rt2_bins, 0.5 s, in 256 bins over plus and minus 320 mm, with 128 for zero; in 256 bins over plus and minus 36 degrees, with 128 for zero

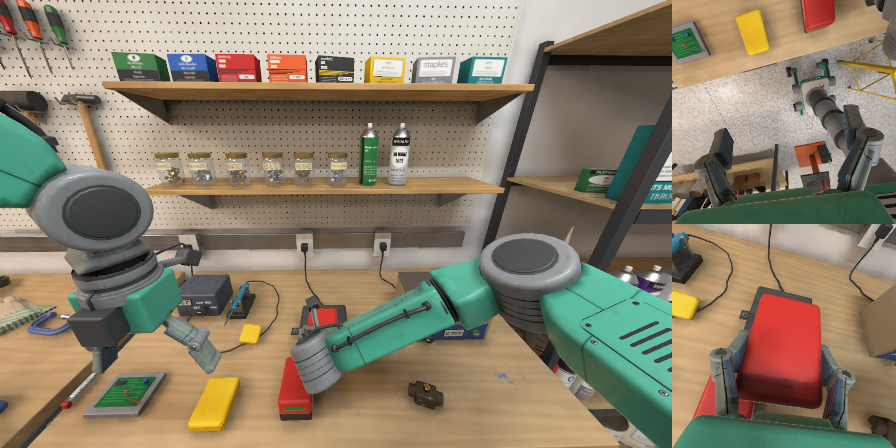R 577 37 152, 81 2 -59, 3 -100 1, 77. L 337 229 352, 0 0 -100, 0 -100 0, 116. Base. Head 0 22. Camera 138 2 632, 93 0 -38, 0 -100 0

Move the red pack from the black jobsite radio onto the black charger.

0 166 136 122 129 129 128 106 128 128 128 128 128 128 0 128 128 128 128 128
